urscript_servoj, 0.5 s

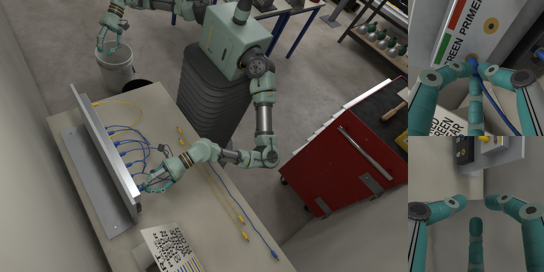R joints 63 56 -40 120 101 -88 100, 543 -215 294, 59 47 -65, 80 -45 40, 26, tips 0 -21 147, 18 11 146, -18 11 146. L joints 33 56 -34 109 29 -53 124, 647 373 188, 95 0 -31, -16 -85 -49, 7, tips 0 11 147, 10 -6 146, -10 -6 146. Torso joints 362. Base. Camera 788 645 1018, -44 -35 -83, -81 55 20
servoj([1.1012, 0.9804, -0.6940, 2.0890, 1.7637, -1.5291, 1.7456]) # right
rq_move(208) # right
set_thumb([0.000, -0.021, 0.147]) # right
set_index([0.018, 0.011, 0.146]) # right
set_middle([-0.018, 0.011, 0.146]) # right
servoj([0.5791, 0.9736, -0.5959, 1.8944, 0.5021, -0.9336, 2.1693]) # left
rq_move(243) # left
set_thumb([0.000, 0.011, 0.147]) # left
set_index([0.010, -0.006, 0.146]) # left
set_middle([-0.010, -0.006, 0.146]) # left
set_torso([0.362])
set_base([0.000, 0.000, 0.0000])

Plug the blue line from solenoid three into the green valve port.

servoj([1.1012, 0.9767, -0.6955, 2.0828, 1.7631, -1.5298, 1.7423]) # right
rq_move(207) # right
set_index([0.018, 0.010, 0.146]) # right
set_middle([-0.018, 0.010, 0.147]) # right
servoj([0.5841, 0.9633, -0.5958, 1.8794, 0.4978, -0.9289, 2.1613]) # left
rq_move(255) # left
set_thumb([0.000, 0.004, 0.144]) # left
set_index([0.003, -0.001, 0.143]) # left
set_middle([-0.004, -0.002, 0.143]) # left
set_base([0.000, 0.000, -0.0004])
